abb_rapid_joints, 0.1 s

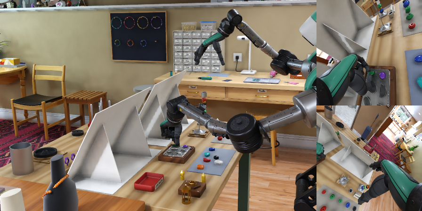R joints 88 55 -44 99 -113 100 -148, 539 -286 326, 0 0 -100, 100 0 0, 96, tips 15 -12 123, 21 106 124, 4 106 125, -13 107 122, -28 104 102. L joints 68 18 -58 68 69 -63 -21, 615 1 32, 0 0 -100, -53 85 0, 3, tips 17 -33 106, 19 -58 108, 7 -44 65, -10 -42 57, -22 -41 52. Torso joints 256. Base. Camera 149 1463 583, 33 -91 -24, -94 -34 -3
T_ROB_R: MoveAbsJ [88.2,54.6,-43.5,99.4,-113.4,100.3,-147.8], vmax, fine, tool0;
T_ROB_R: g_MoveTo 96.0;
T_ROB_R: Set_thumb [15.0,-12.0,123.1];
T_ROB_R: Set_index [21.1,105.6,124.2];
T_ROB_R: Set_middle [4.0,106.2,125.3];
T_ROB_R: Set_ring [-12.5,106.7,121.6];
T_ROB_R: Set_little [-28.1,104.4,102.2];
T_ROB_L: MoveAbsJ [68.3,18.3,-58.0,67.6,69.3,-63.1,-21.0], vmax, fine, tool0;
T_ROB_L: g_MoveTo 3.4;
T_ROB_L: Set_thumb [17.5,-32.8,106.4];
T_ROB_L: Set_index [18.6,-58.2,108.2];
T_ROB_L: Set_middle [6.8,-44.2,64.9];
T_ROB_L: Set_ring [-10.3,-42.0,57.2];
T_ROB_L: Set_little [-21.6,-41.0,52.3];
Set_torso [255.5];
Set_base [0.0,0.0,0.0];

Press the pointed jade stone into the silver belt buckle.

T_ROB_R: Set_thumb [14.9,-11.9,123.1];
T_ROB_L: MoveAbsJ [68.4,18.4,-57.9,67.9,69.3,-63.4,-20.9], vmax, fine, tool0;
T_ROB_L: g_MoveTo 8.8;
T_ROB_L: Set_thumb [17.4,-28.8,106.4];
T_ROB_L: Set_index [17.6,-64.2,108.2];
T_ROB_L: Set_middle [6.8,-43.2,67.9];
T_ROB_L: Set_ring [-10.3,-42.0,59.2];
T_ROB_L: Set_little [-21.6,-41.0,54.2];
